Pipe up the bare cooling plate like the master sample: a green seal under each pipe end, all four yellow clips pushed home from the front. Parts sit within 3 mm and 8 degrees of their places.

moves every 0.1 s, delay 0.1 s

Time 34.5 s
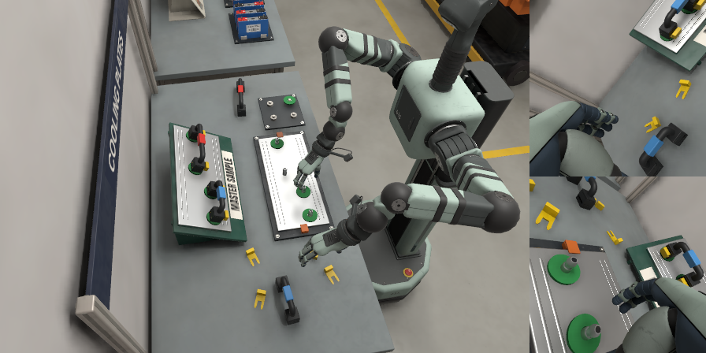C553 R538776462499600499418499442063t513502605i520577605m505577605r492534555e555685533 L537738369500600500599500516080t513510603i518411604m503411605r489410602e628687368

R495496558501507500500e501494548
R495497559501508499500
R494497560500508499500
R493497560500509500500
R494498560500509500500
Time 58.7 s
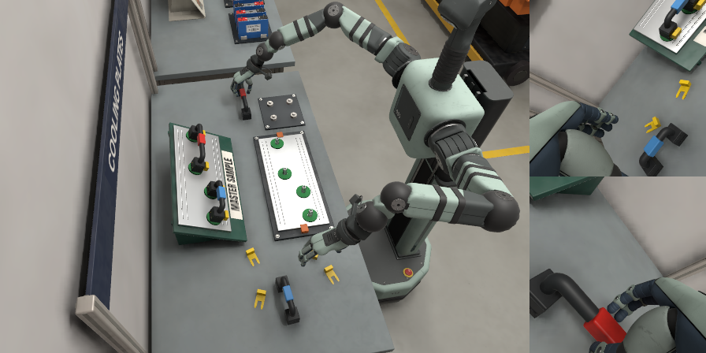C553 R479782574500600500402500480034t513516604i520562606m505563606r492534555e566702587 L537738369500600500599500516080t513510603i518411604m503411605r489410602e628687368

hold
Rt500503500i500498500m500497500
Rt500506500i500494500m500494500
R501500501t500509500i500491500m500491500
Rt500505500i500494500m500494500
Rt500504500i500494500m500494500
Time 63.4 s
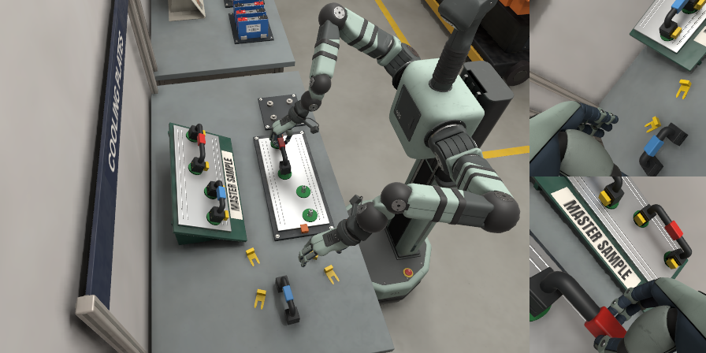C553 R516772494500600500401500484018t512524604i520554605m505554605r492536547e557682549 L537739368500600500599500516080t513510603i518411604m503411605r489410602e628687368

R501508502
hold
R501501501
hold
hold
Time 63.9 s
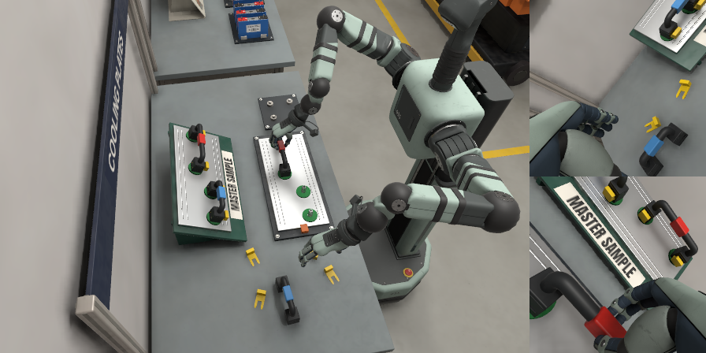C553 R516775494500600500401500484018t512524604i520554605m505554605r492537547e556683549 L537738368500600500599500516080t513510603i518411604m503411605r489410602e628687368

hold
Lr500501500
Li501500500m501500500r500517501
Li502500500r501544490
Lm502500500r502554465
Lr502539456
hold
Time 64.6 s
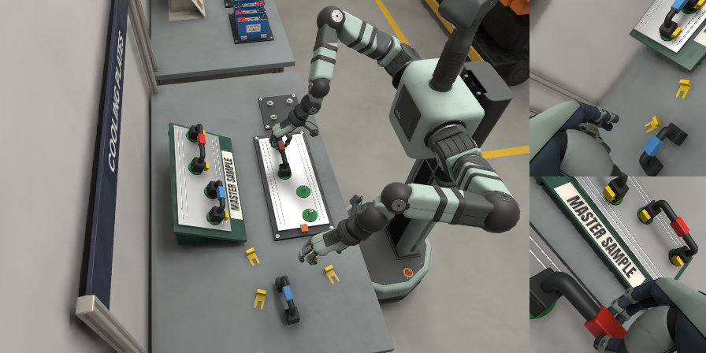C553 R516775494500600500401500484018t512524604i520554605m505554605r492537547e556683549 L537739368500600500599500516080t513510603i519411604m504411605r490452593e628687368

hold
Lr500500495
Rt500509498i500496499m500496499 L501500501t500499500i500504501m500502500r500499496
Rt500503500i500499500m500499500 L498505500t500495501i500508501m500505500
Rt500499500i500501500m500501500 L494511497t500492501i500511501m500508500
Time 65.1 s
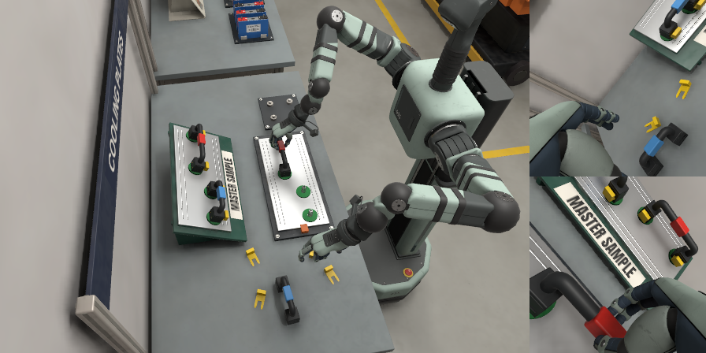C553 R516775494500600500401500484018t512524604i520554605m505554605r492537547e556683549 L537739368500600500599500516080t513510603i520412605m505411605r492467557e628687368

L487520494500499500500t500490501i500511500m500510500
Rt500499500i500501500 L482528491500497500500t500489500i500510500m500511500
Ri500501500m500501500 L478534490499496501500t500489500i500511500m500512500
R500499502t500497500i500503500m500503500 L476537489499496501500t500489500i500511500m500512500
R501492502t500493500i500507500m500508500r500499502 L477537489500496501500t500488500i500504500m500512500
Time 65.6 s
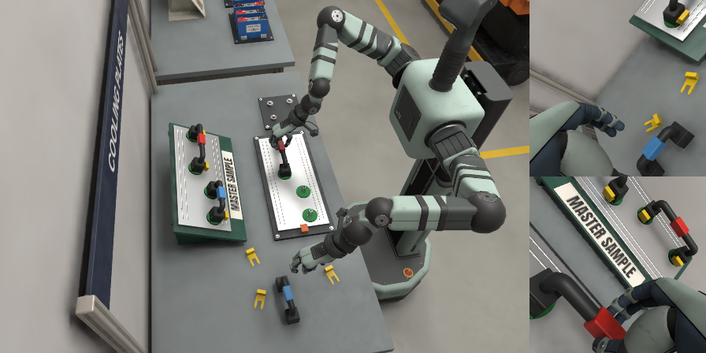C553 R516775494500600500401500484022t512521605i520556605m505556606r492537547e556683549 L527753364500600500598500520053t513495604i520430606m505427605r492466556e617690370

R501484503r500498505 L479535490500497501500t500495500i500504500m500505500
R500482511t500496500r500498506 L484527493500498501500t500496500i500503500m500505500
R498482522t501499500r500498506 L489522496t500497500m500502500
R495485538i500501500r500499504e510498538 L494516499t500493499i500503499m500504499r500500499
R493488550e513503548 L499511501t499500500i500501500m500501500r501500500
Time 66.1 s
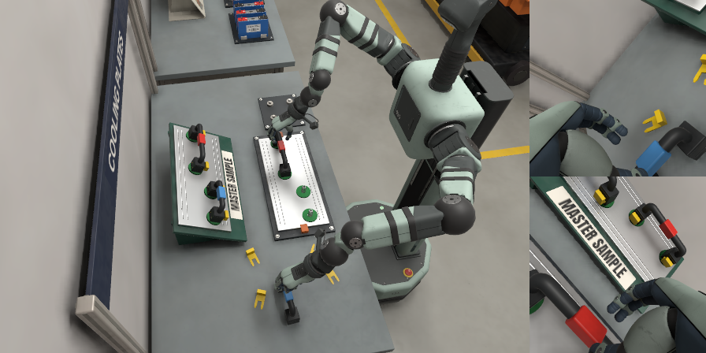C553 R515768498500600500401500484035t512515605i520562605m505563606r492534553e559679555 L518768359500600501597500524037t513487605i520437606m505436605r492466556e608695372

R491491556e517506552 L501505502t500498500i500501500m500501500r501500500e496507500
R491493557r500500501e521510550 Lt500501500i500499500m500499500r500500501e498505500
R491494556e523512546 Lr499500500
R492494554e524514543
R492495555
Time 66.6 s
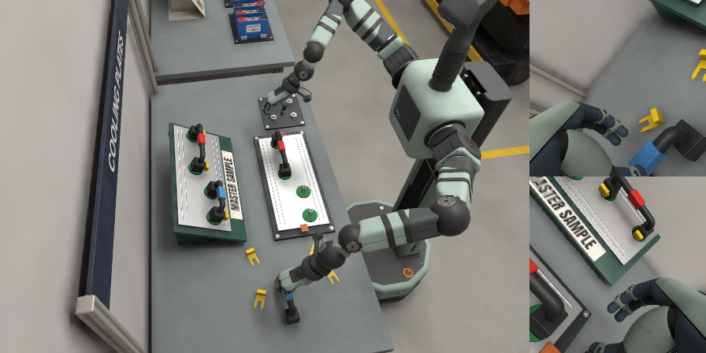C553 R511763527500600500401500483035t513515605i520563605m505563606r492534555e570683581 L518772359500600500597500524033t513484604i520437605m505437605r492466556e607697371

R492497557501500500500
R491497557
R491497554
R491498551
R493499544
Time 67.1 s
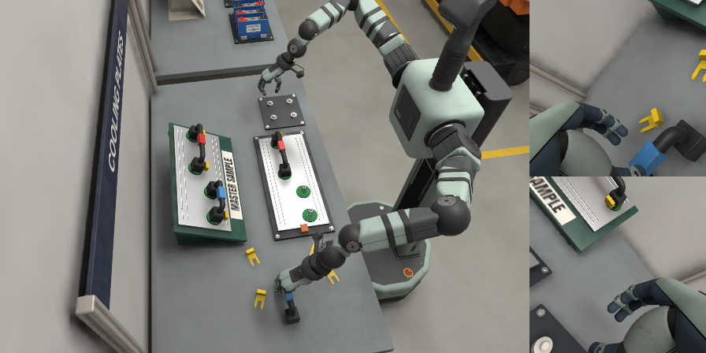C553 R507762556500600500401500483035t513515605i520563605m505563606r492534555e584692599 L518771360500600500597500524034t513484604i520437605m505437605r491466555e607697371

R496498533
R498498521
R500498510
R501499503
R501499500500500500500
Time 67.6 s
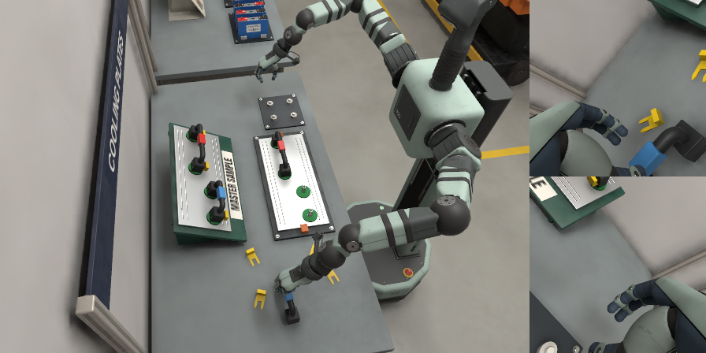C553 R504761572500600500401500483035t513515605i520563605m505563606r492534555e590697604 L518771360500600500597500524034t513484604i520437605m505437605r491466555e607697371

hold
L501500500
L501505499
L501511498
L501517497
L501520497500500499500
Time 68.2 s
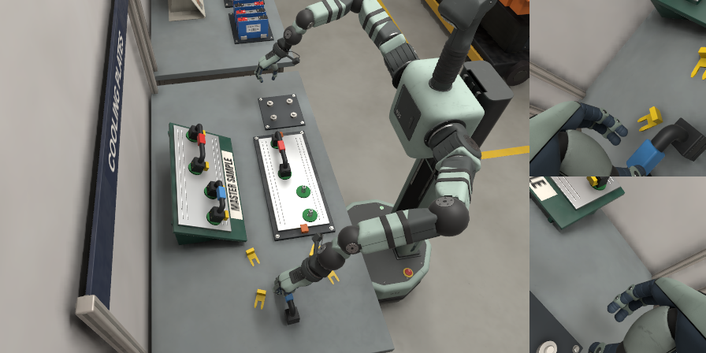C553 R504761572500600500401500483035t513515605i520563605m505563606r492534555e590697604 L517774359500600500597500524034t513484604i520437605m505437605r491466555e606698371

L501518498
L501514500
L501507500
hold
hold
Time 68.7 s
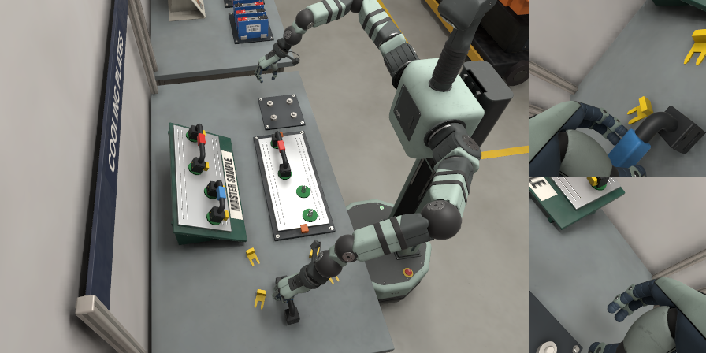C553 R504761572500600500401500483035t513515605i520563605m505563606r492534555e590697604 L517782358501600500597499524034t513484604i520437605m505437605r491466555e604701372

hold
Lt500497500i500503500m500503500
L501499501t500494500i500506500m500506500
Lt500491500i500509500m500509500
Lt500495500i500506500m500505500
Lt500496500i500501500m500501500
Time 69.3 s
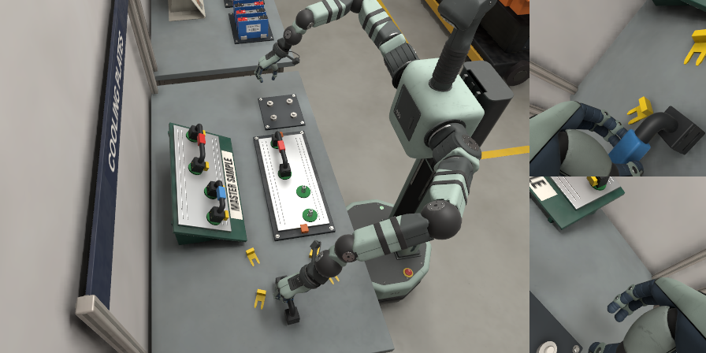C553 R504761572500600500401500483035t513515605i520563605m505563606r492534555e590697604 L517782358501600500597499524021t513478604i520444605m505444605r491466555e604701372

Lt501493498i500502499m500502499r500500498
Lt501489497i500504499m500504498
Lr500500497
L501495501t500490497i499506498m500506498
L501489502r500500498
L503484510r500500498
L506482523i499505499r500500498
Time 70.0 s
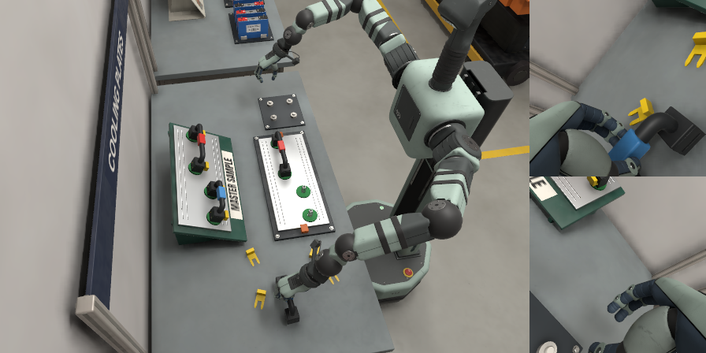C553 R504761572500600500401500483035t513515605i520563605m505563606r492534555e590697604 L517780359500600500597499524017t513475604i520445605m506445604r491466552e604700372

L509481536
L512481546499501500500t501490497r500499498e508489500
L513482551
L513485554500502500500
L512486556r500499498
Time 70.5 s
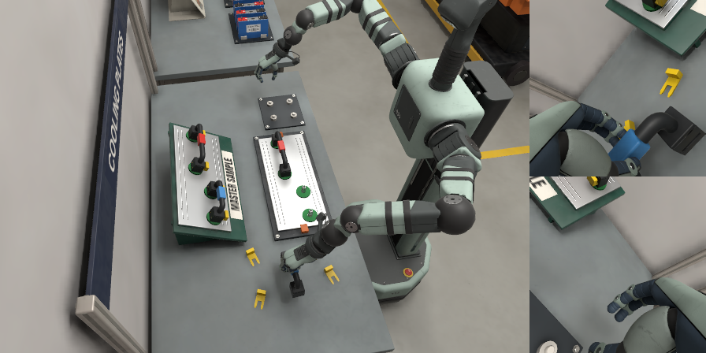C553 R504761572500600500401500483035t513515605i520563605m505563606r492534555e590697604 L522771378500600499597500523017t513475604i519445605m506445605r491465549e609694371

L513487555500502500500
L514487556500503500500
L513489555
L512491556501502500500e479484521
L513493555501502500500e477485524
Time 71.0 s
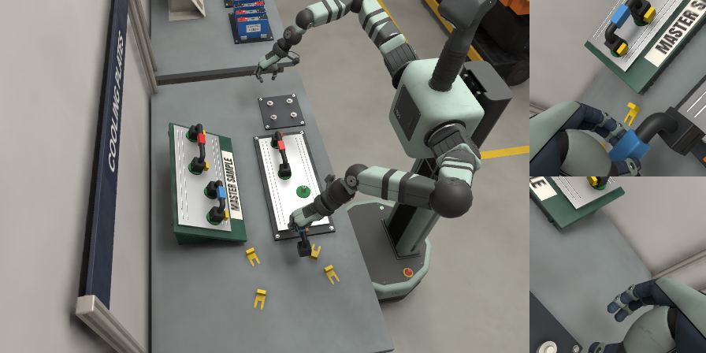C553 R504761572500600500401500483035t513515605i520563605m505563606r492534555e590697604 L529765407500600499598500519017t513475604i519445605m506445605r491464547e604685378

L514494553500502500500e476483529
L514494554e474482536
L513497550
L511501541501501499500
L507505527
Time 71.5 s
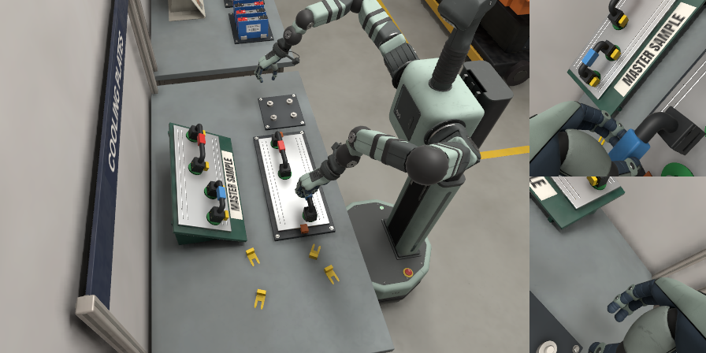C553 R504761572500600500401500483035t513515605i520563605m505563606r492534555e590697604 L536762436499600499599501517017t513475604i519445605m506445605r491464547e592676395

L504509513
L502509503
hold
hold
hold
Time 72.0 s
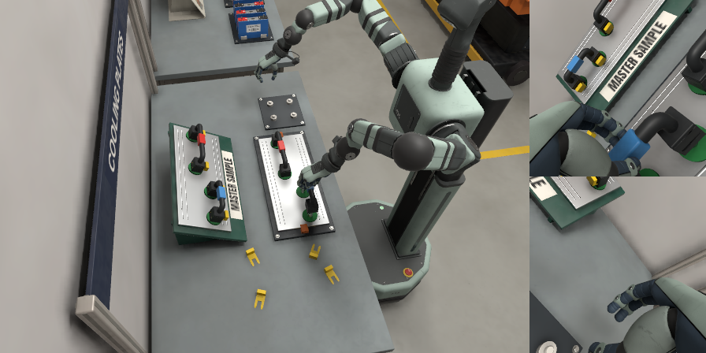C553 R504761572500600500401500483035t513515605i520563605m505563606r492534555e589696604 L538766444500600500599500516017t513475604i519445605m506445605r491464547e587676402

R502499500
hold
hold
L501499498
hold
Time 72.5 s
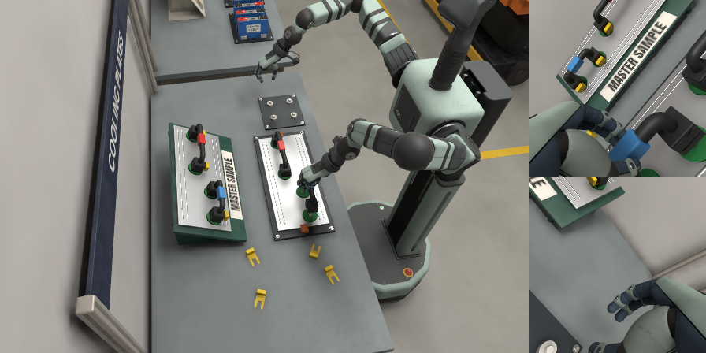C553 R504761572500600500401500483035t513515605i520563605m505563606r492534555e590697604 L538766444500600500599500516017t513475604i519445605m506445605r491464547e587676401

hold
hold
L501503498500500501500
L501506498
L502510498500499501500
L502512498
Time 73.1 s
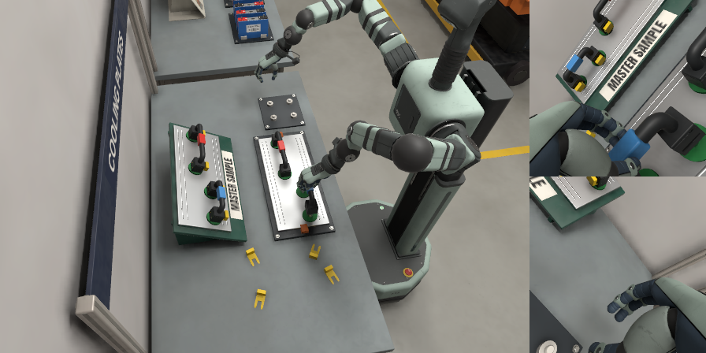C553 R504761572500600500401500483035t513515605i520563605m505563606r492534555e590697604 L538768443499600500599501516017t513475604i519445605m506445605r491464547e586677401

L503513499
L502513499
L501510500
L501508500
hold
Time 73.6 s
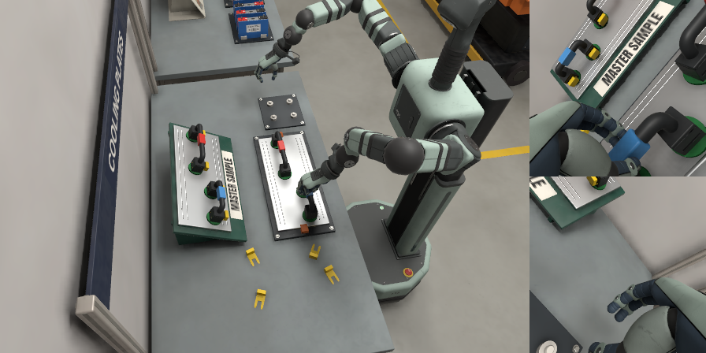C553 R504761572500600500401500483035t513515605i520563605m505563606r492534555e590697604 L538774443499600500599501517017t513475604i519445605m506445605r491464547e583680402

hold
L501499499
hold
L501500499t501493498i500504499m499504499
Lt500498500i500501500m500502500
Lt500501500i500499500m500499500
hold
Li500499500m500499500
Lt500501500i500499500m500499500
Lt500503500i500497500m500497500
Lt500508500i500493500m500493500r500501502
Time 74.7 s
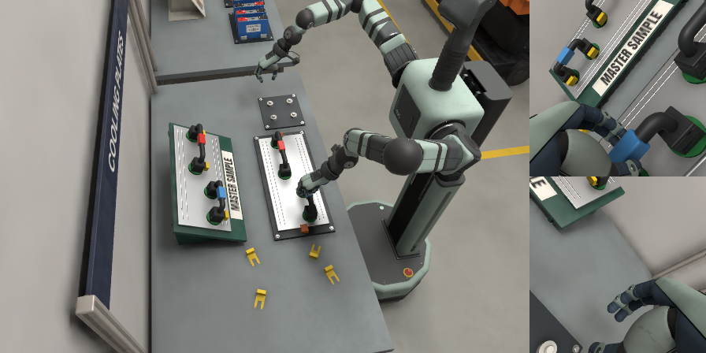C553 R504761572500600500401500483035t513515605i520563605m505563606r492534555e590697604 L538775443499600500599501517022t512478604i519442605m506443605r491464547e583681403

Lt500508500r500501504
Lm500495500r500502505
Lr500501505
Lr500500504
L501498499r500500503
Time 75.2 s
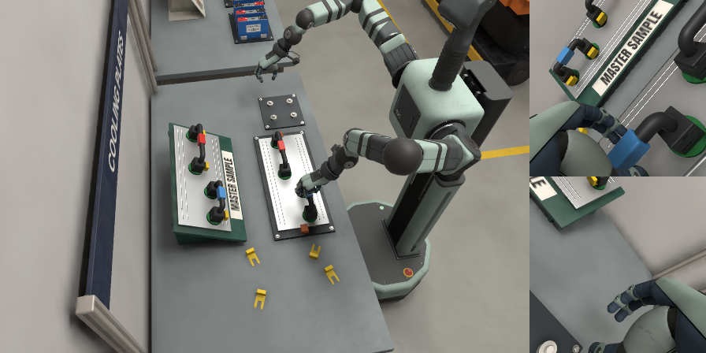C553 R504761572500600500401500483035t513515605i520563605m505563606r492534555e590697604 L538775443499600500599501517036t512485604i519436605m506436605r491466553e582681403

L501492499
L501485498
L501481493500502501500
L502481485500503500500
L503486471500506500500e527505463
